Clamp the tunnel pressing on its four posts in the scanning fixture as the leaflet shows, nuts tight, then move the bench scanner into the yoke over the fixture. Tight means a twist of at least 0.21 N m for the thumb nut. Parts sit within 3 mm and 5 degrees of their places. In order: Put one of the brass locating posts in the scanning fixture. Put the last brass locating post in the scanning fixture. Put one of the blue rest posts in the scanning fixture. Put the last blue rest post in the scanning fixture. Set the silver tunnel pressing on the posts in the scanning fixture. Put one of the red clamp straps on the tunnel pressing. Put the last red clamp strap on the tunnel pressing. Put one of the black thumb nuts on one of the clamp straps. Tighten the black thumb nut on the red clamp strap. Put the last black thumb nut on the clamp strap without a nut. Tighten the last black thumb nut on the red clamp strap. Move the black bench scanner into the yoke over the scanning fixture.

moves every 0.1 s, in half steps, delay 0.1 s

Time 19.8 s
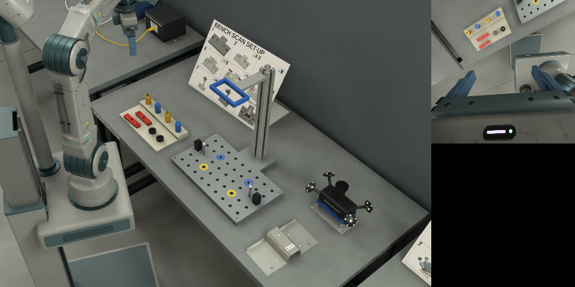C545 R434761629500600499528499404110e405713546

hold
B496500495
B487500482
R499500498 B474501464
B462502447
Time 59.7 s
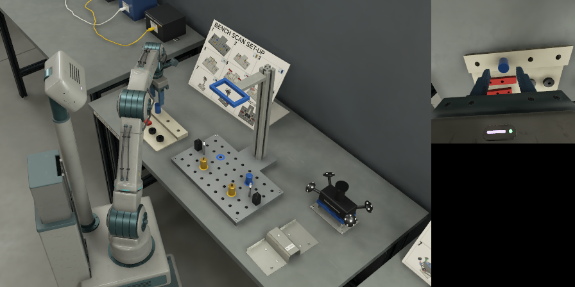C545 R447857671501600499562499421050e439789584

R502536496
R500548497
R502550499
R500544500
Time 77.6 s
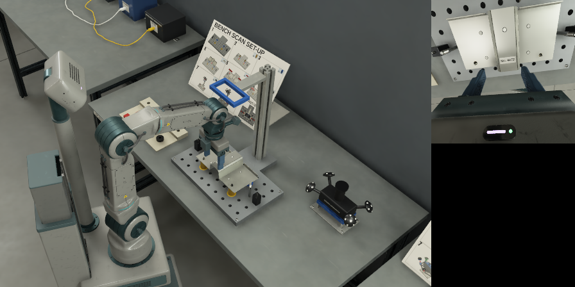C545 R500849582501600499555499416069e433772529

R420504572501542502500
R411506580500548500500
R410508586500550500500
R413508589501550502500
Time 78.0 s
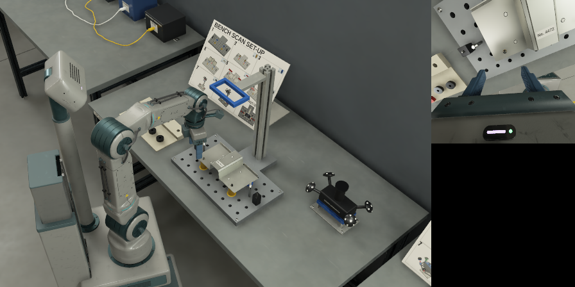C545 R482850599501600499524499403069e431772530

R418514592501550502500
R422518597501550502500
R426522599501550502500
R427524600501550502500
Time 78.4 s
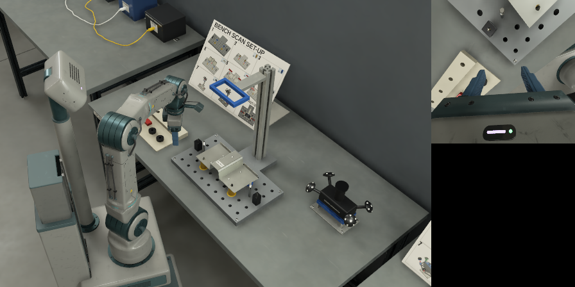C545 R465854619500600499487499401069e436772539

R427524600500550500500
R429524602500550500500e514516582
R429524602503548500500
R429524599503548500500
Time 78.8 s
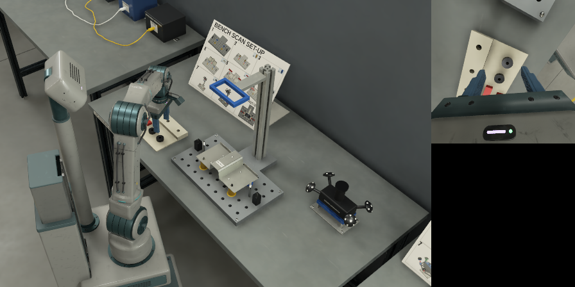C545 R450859640500600499453499412069e439776557

R433522595502548499500
R435522591500546500500
R444520576501538502500
R461514556503528500500
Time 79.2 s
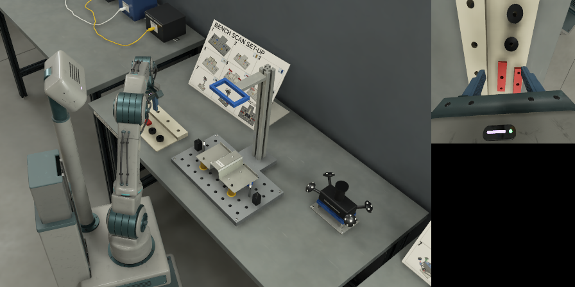C545 R436864659499600499427498431069e438783574

R477506532502518499500
R490502513
hold
hold
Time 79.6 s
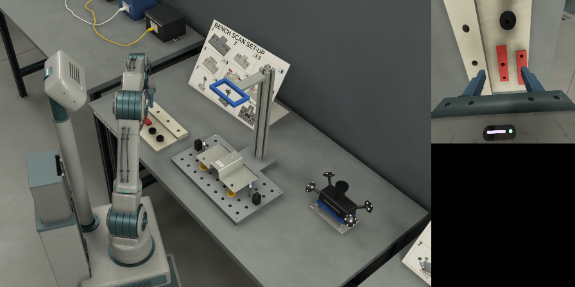C545 R433864663500600499422499437069e437785578

hold
hold
R502506499501500502467
R502516499
R502530499500500500500
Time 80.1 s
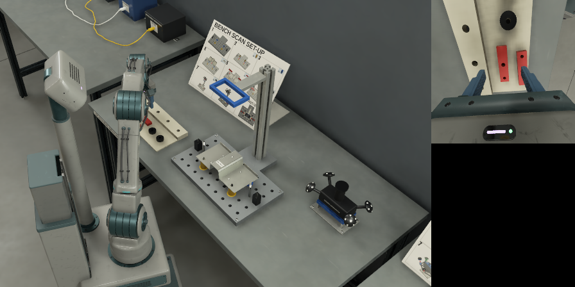C545 R433866663499600500422499437039e437785578

R502542499
R500542500
R500532500
R500518500
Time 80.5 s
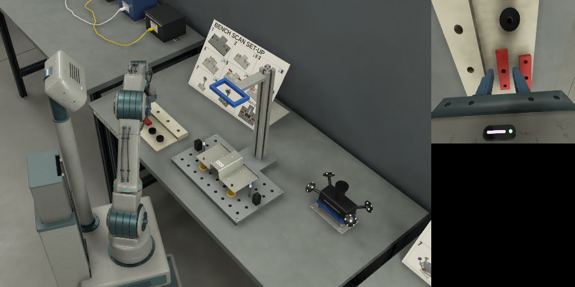C545 R433874663499600499422499437036e437786580

hold
hold
hold
R499500498500500500464
hold
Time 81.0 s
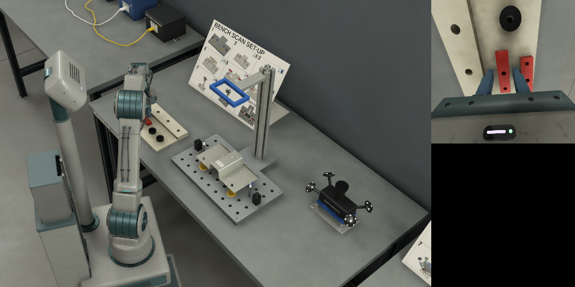C545 R433875663499600499422499437036e437786580

hold
hold
R500492500
R500482500
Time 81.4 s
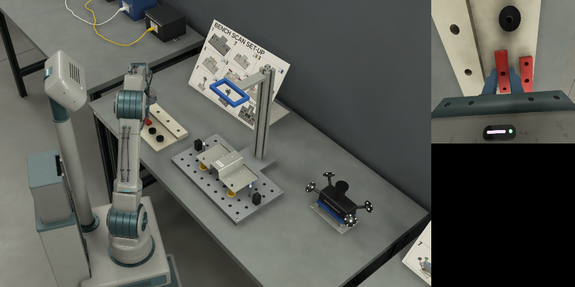C545 R433874663499600499422499437021e437786580

R500468500
R502460499
R502458499
R503464500
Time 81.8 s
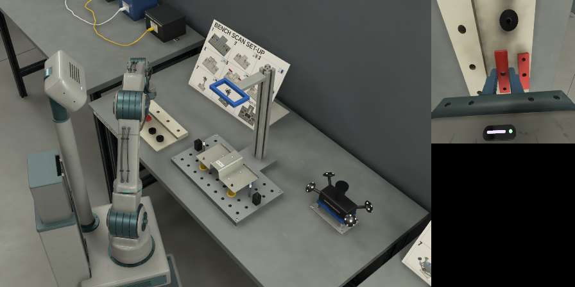C545 R433867663499600500422499437021e437785578

R501474502
R500488500
hold
hold
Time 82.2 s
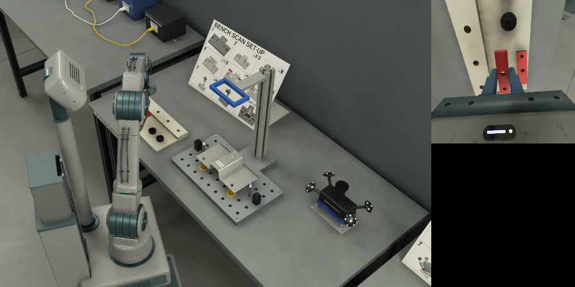C545 R433864663499600499422499437021e437784578

hold
R517494486
R536486468
R556476448
R568470435
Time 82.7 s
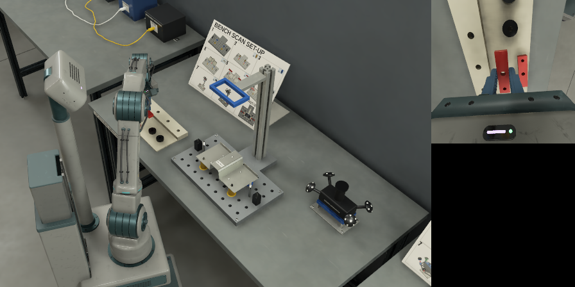C545 R438862659499600500422499437021e438781571

R580466425
R587464420
R590464417
R591466416
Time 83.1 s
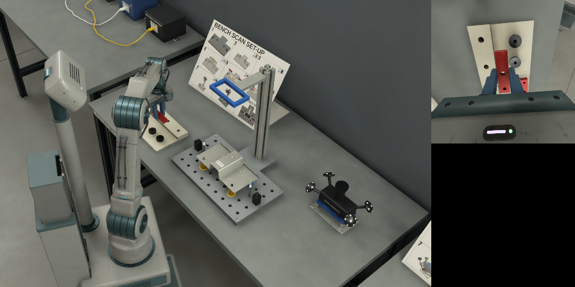C545 R456855643499600500422499437021e440776556

R594472416
R595480418
R596490422
R596498428500502500500
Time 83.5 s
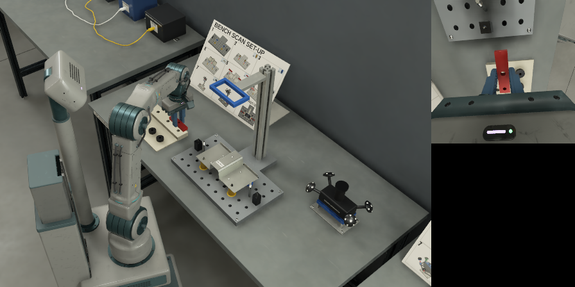C545 R476850625499600500422499437021e440773546

R584502438
R567504452
R544508468499500498500
R526514481
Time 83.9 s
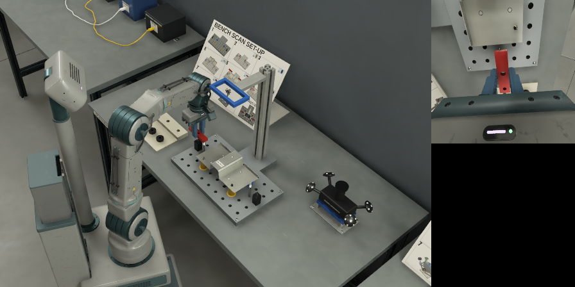C545 R492850613499600500422499438021e442773543

R512510493
hold
R500500500
hold
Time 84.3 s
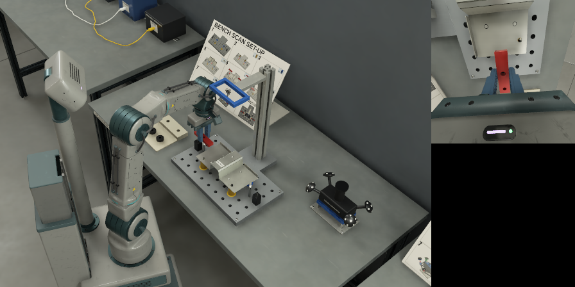C545 R494852611499600500422499438021e442773543

hold
R500502500
R499504498
R500508497
R502510499
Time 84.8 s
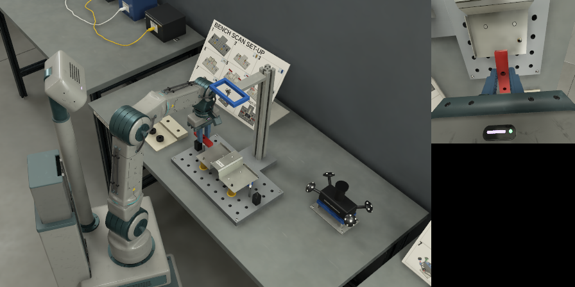C545 R494853611499600500422499438021e442773543

R500512500
R500510500
R500506500
hold
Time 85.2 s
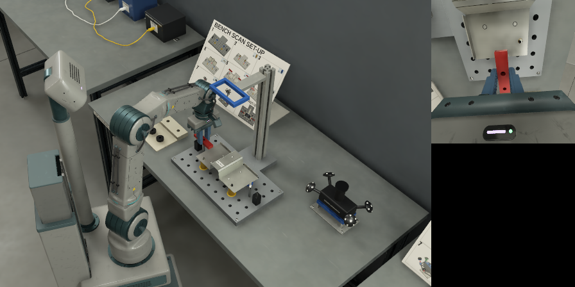C545 R494855611499600500422499438021e442773544

hold
hold
R499508498
R499516498
R500518500
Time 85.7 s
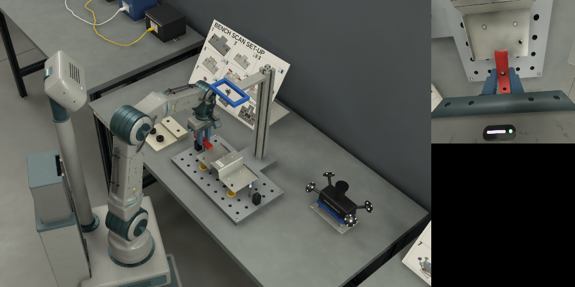C545 R494857611499600500422499438021e442773544

R500518500
R500518500
R500518500
R500510500
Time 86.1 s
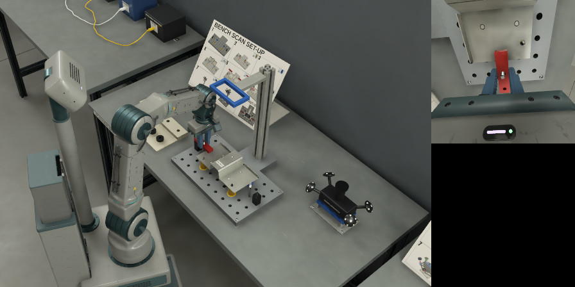C545 R494861611499600500421499438021e443774545

hold
hold
R500502500500500500523
hold
hold
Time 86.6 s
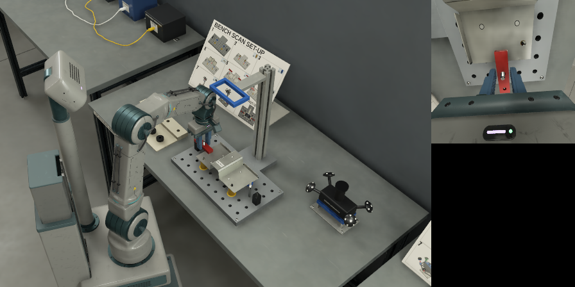C545 R494861611499600500421499438044e443774545

hold
R502488499
R502466499
R496450501
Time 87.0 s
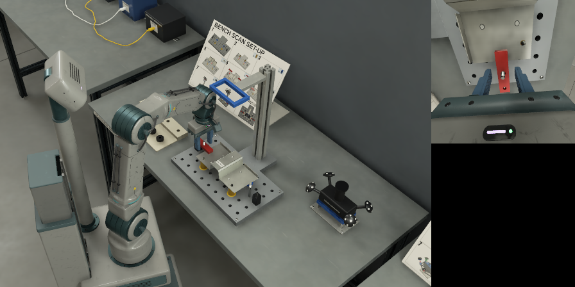C545 R494858611499600500421499438044e443773545

R484448506
R463462518
R436482533500498500500
R411500549
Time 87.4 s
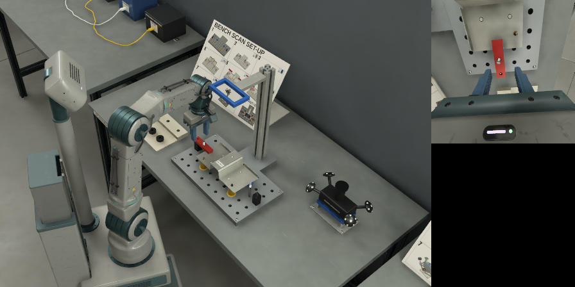C545 R487850615499600500422499438044e440773542

R394510560500498500500
R389516567500496500500
R390522571
R391526573
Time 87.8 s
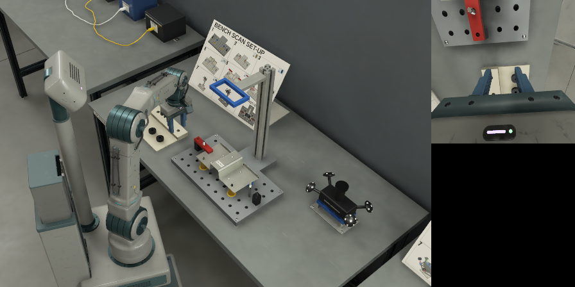C545 R464853629500600500423500436044e438773547

R393528574501498502500
R394526573501496502500
R394526573
R396526572500496500500
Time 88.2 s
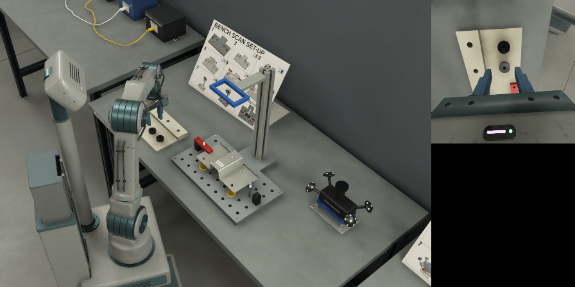C545 R441859644500600500424499435044e438777560

R400524568
R417520557
R439514543501498502500
R465508527
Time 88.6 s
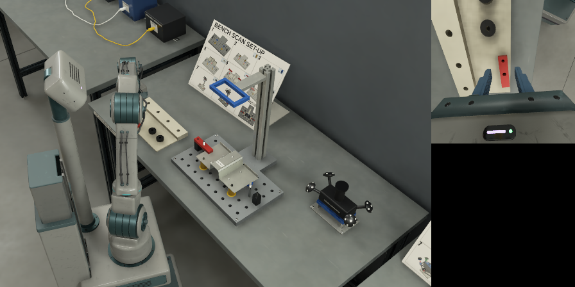C545 R423863657500600499425499433044e435782573

R486504512
hold
hold
R503514503
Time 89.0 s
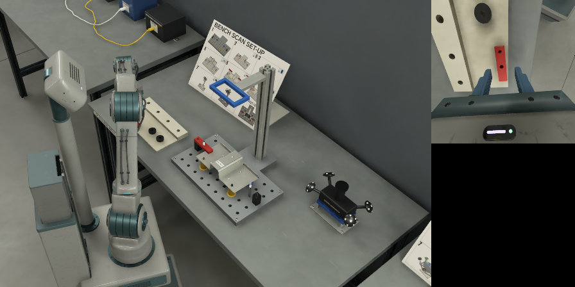C545 R421864658499600500426499433044e435782574

R504530505
R504540505
R503542503
R500536500
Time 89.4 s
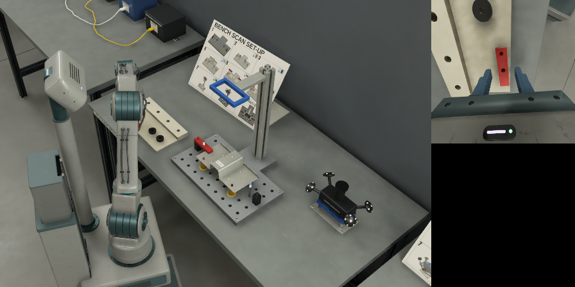C545 R422871659499600500426499433044e435784577

R500526500
R500512500
hold
hold
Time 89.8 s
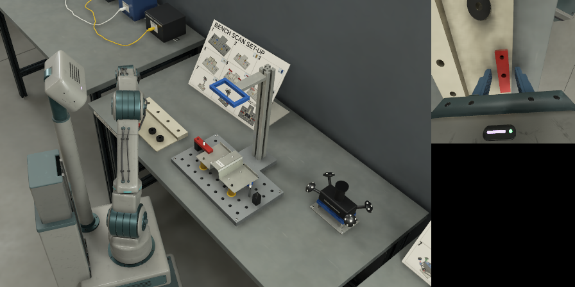C545 R422875659499600500426499433044e435785578

hold
R500500500500500500460
R500500500500500500460
R500500500500500500464
hold
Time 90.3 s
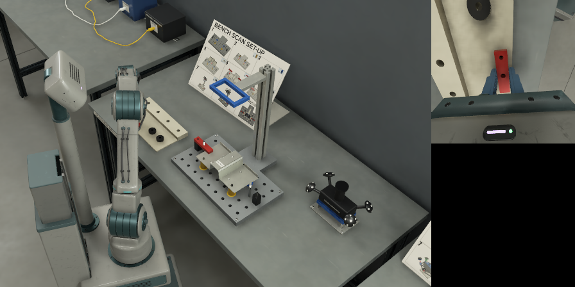C545 R422875659499600500426499433021e435785578

R500494497
R500482497
R500468500
R500460500
R500458500
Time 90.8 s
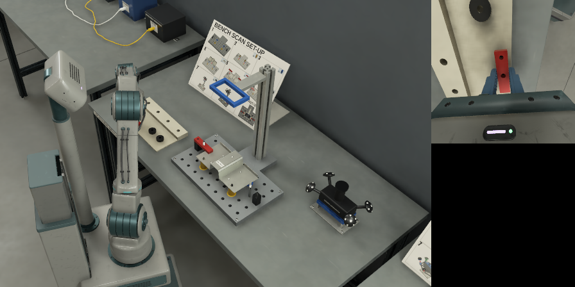C545 R422871659499600500426499433021e435784576

R500462500
R500474500
R500488500
hold
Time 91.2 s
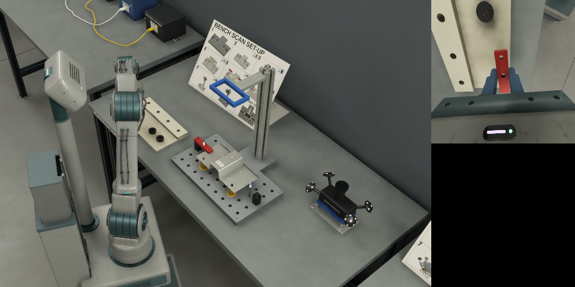C545 R422864659499600500426499433021e435783575

hold
hold
R517494483
R539488465
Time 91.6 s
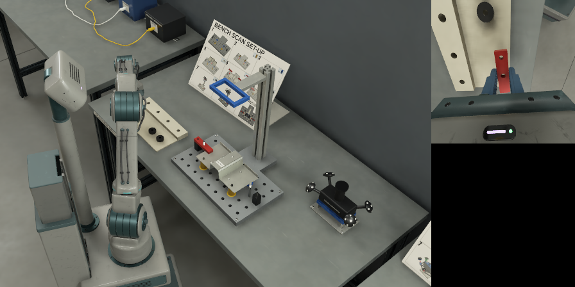C545 R423864658499600499426499433021e435782574

R562478443
R576474429500502500500
R588470418
R594468416
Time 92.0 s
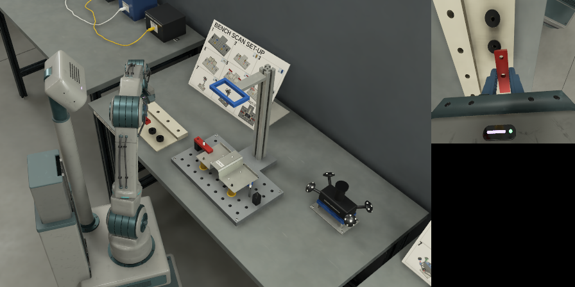C545 R438858644499600500425500434021e437776559

R596468415497502500500
R594468413
R594472413
R593474409500502500500
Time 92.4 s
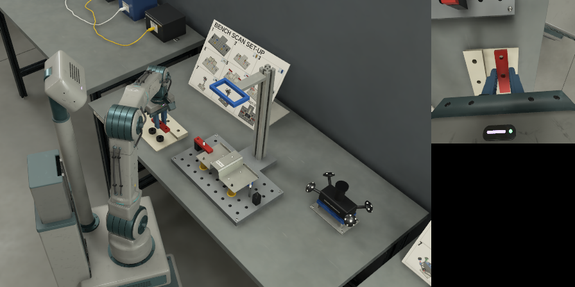C545 R459852626499600500425499434021e436773543

R589482404
R587490401499502498500
R584496398499502498500
R583500394
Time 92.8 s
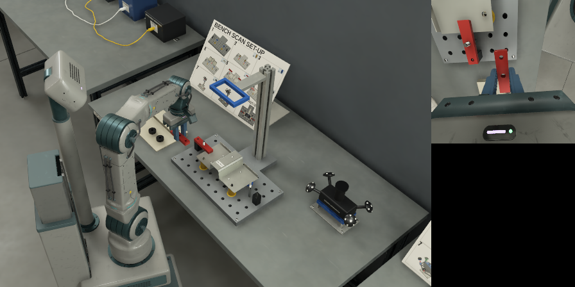C545 R477850605499600500424499436021e432772531

R582500392499502498500
R580498396
R581496398
R583498397498502501500
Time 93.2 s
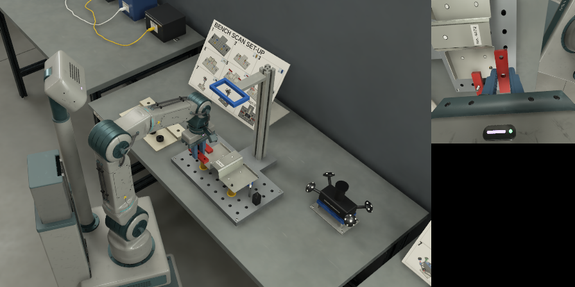C545 R494849582499600500423500436021e430772525

R588500400
R593500409499502498500
R604500428499502498500
R612502450499502498500
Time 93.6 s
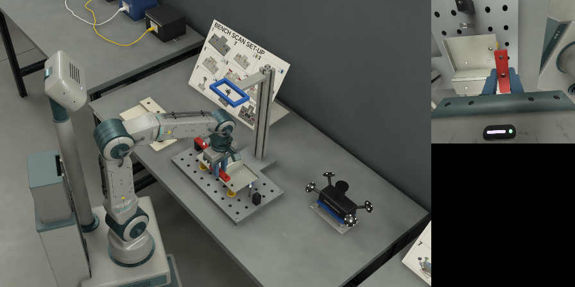C545 R514849563499600500422499437021e435772529

R609504474
R590504490499502498500
R563508497
R540514501
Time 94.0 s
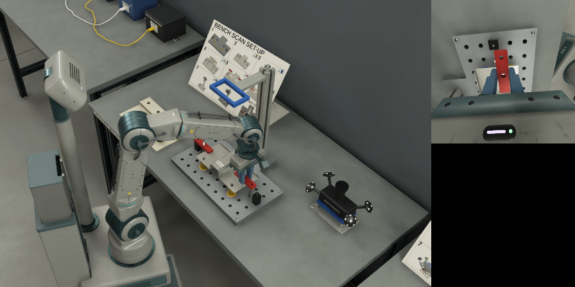C545 R533850559499600499421499438021e450774539

R518510500
hold
hold
hold
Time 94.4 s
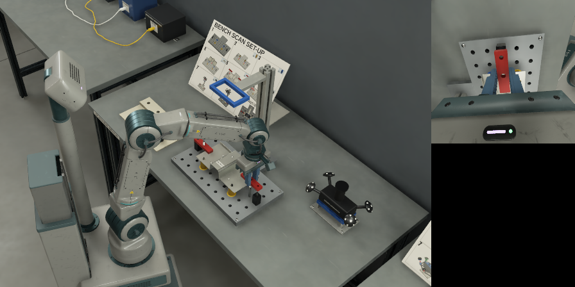C545 R535852559499600499421499438021e452774540

hold
R500504503e499502508
R500508503501500502500
R500510503
R500512500
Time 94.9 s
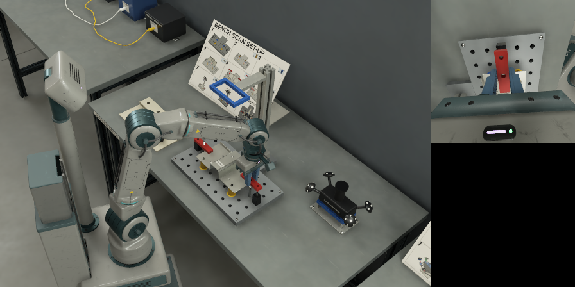C545 R535853560499600500421499438021e452775541

R500514500
R500512500
R500508500
hold
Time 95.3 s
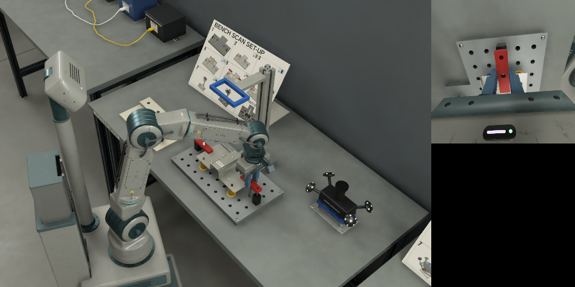C545 R535856560499600500421499438021e453775542

hold
hold
R500508500
R500516500
R500520500
